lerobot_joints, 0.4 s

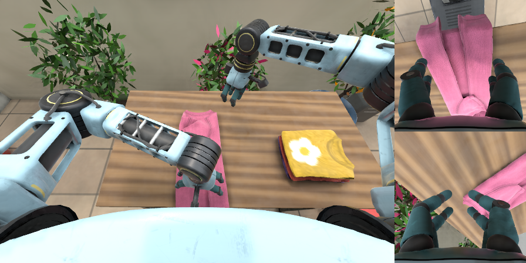R joints 95 32 -102 84 98 -80 -94, 523 -133 118, -3 5 -100, -81 58 5, 28, tips 19 -22 131, 19 22 131, -19 22 131, -19 -22 132. L joints 71 15 -96 131 68 -93 17, 219 -7 70, 0 -1 -100, 16 99 -1, 112, tips 19 66 132, 19 -67 131, -19 -66 131, -19 66 131. Torso joints 664. Base. Head 0 60. Camera 120 -1 567, 49 0 -87, 0 -100 0
{"right_j1.pos": 94.6, "right_j2.pos": 32.2, "right_j3.pos": -102.1, "right_j4.pos": 84.3, "right_j5.pos": 97.7, "right_j6.pos": -79.8, "right_j7.pos": -93.7, "right_grip.pos": 25, "right_thumb_x.pos": 19.0, "right_thumb_y.pos": -22.1, "right_thumb_z.pos": 131.3, "right_index_x.pos": 18.6, "right_index_y.pos": 22.0, "right_index_z.pos": 131.1, "right_middle_x.pos": -18.6, "right_middle_y.pos": 21.6, "right_middle_z.pos": 131.5, "right_ring_x.pos": -18.6, "right_ring_y.pos": -22.3, "right_ring_z.pos": 131.5, "left_j1.pos": 71.0, "left_j2.pos": 15.3, "left_j3.pos": -96.2, "left_j4.pos": 131.1, "left_j5.pos": 68.4, "left_j6.pos": -93.0, "left_j7.pos": 16.8, "left_grip.pos": 100, "left_thumb_x.pos": 18.8, "left_thumb_y.pos": 66.3, "left_thumb_z.pos": 131.5, "left_index_x.pos": 18.6, "left_index_y.pos": -66.7, "left_index_z.pos": 131.1, "left_middle_x.pos": -18.6, "left_middle_y.pos": -66.1, "left_middle_z.pos": 131.1, "left_ring_x.pos": -18.6, "left_ring_y.pos": 66.2, "left_ring_z.pos": 131.2, "t1.pos": 664.2, "forward.pos": 0.0, "left.pos": 0.0, "turn_left.pos": 0.0, "pan.pos": 0.1, "tilt.pos": 60.2}

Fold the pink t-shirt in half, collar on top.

{"right_j1.pos": 94.0, "right_j2.pos": 34.0, "right_j3.pos": -101.3, "right_j4.pos": 84.3, "right_j5.pos": 98.7, "right_j6.pos": -79.6, "right_j7.pos": -86.7, "right_grip.pos": 25, "right_thumb_x.pos": 19.0, "right_thumb_y.pos": -22.0, "right_thumb_z.pos": 131.4, "right_index_x.pos": 18.6, "right_index_y.pos": 22.6, "right_index_z.pos": 131.1, "right_middle_x.pos": -18.6, "right_middle_y.pos": 21.7, "right_middle_z.pos": 131.4, "right_ring_x.pos": -18.6, "right_ring_y.pos": -22.3, "right_ring_z.pos": 131.5, "left_j1.pos": 73.4, "left_j2.pos": 18.7, "left_j3.pos": -93.3, "left_j4.pos": 132.6, "left_j5.pos": 71.6, "left_j6.pos": -92.8, "left_j7.pos": 9.2, "left_grip.pos": 100, "left_thumb_x.pos": 18.9, "left_thumb_y.pos": 66.1, "left_thumb_z.pos": 131.6, "left_index_x.pos": 18.6, "left_index_y.pos": -65.9, "left_index_z.pos": 131.3, "left_middle_x.pos": -18.6, "left_middle_y.pos": -65.7, "left_middle_z.pos": 131.0, "left_ring_x.pos": -18.6, "left_ring_y.pos": 66.1, "left_ring_z.pos": 131.2, "t1.pos": 664.2, "forward.pos": 0.2, "left.pos": 0.0, "turn_left.pos": 0.0, "pan.pos": 0.0, "tilt.pos": 60.2}
